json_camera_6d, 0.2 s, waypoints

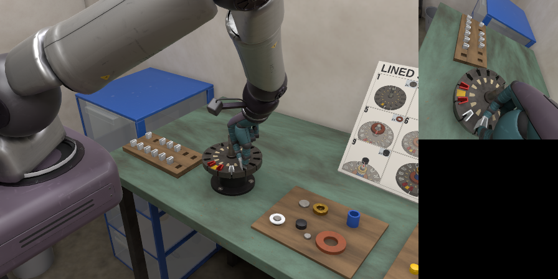R 78 43 913, 10 92 39, -35 -34 88, 5, tips 15 32 124, 16 59 125, 7 45 63, -10 43 56, -22 42 51. Base. Camera 592, -6 -87 -48
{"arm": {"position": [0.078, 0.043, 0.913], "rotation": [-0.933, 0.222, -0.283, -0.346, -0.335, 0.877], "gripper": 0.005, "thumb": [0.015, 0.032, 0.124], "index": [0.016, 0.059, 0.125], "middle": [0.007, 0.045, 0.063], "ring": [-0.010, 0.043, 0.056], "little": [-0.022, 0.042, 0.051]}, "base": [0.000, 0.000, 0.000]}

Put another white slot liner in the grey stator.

{"arm": {"position": [0.080, 0.051, 0.913], "rotation": [-0.933, 0.221, -0.283, -0.354, -0.433, 0.829], "gripper": 0.000, "thumb": [0.016, 0.044, 0.120], "index": [0.018, 0.048, 0.121], "middle": [0.007, 0.044, 0.064], "ring": [-0.011, 0.043, 0.055], "little": [-0.022, 0.042, 0.051]}, "base": [0.000, 0.000, 0.000]}
